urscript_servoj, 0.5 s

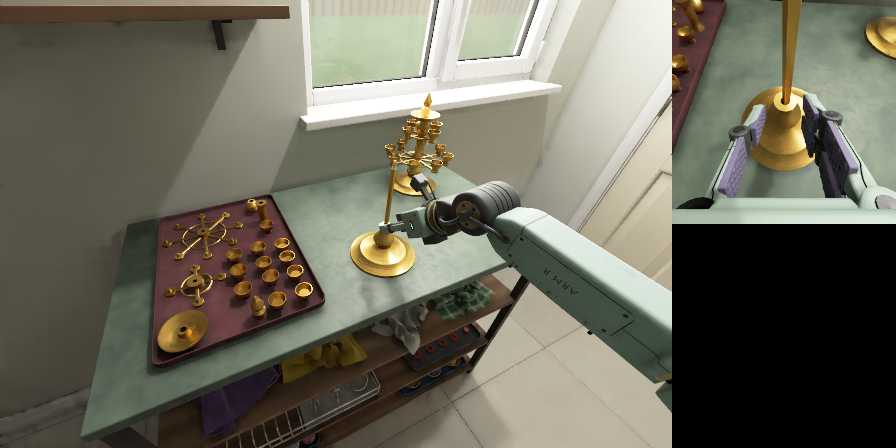R joints 92 96 -80 119 -81 47 1, 744 -141 122, 67 33 -66, 45 -89 1, 41. Torso joints 618. Base. Camera 242 -1 521, 79 -1 -62, -1 -100 0
servoj([1.6102, 1.6805, -1.3950, 2.0741, -1.4109, 0.8220, 0.0159])
rq_move(169)
set_torso([0.618])
set_base([0.000, 0.000, 0.0000])

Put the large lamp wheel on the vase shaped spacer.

servoj([1.5103, 1.7745, -1.3092, 2.0657, -1.1556, 1.1273, -0.2222])
set_base([0.000, 0.000, 0.0001])
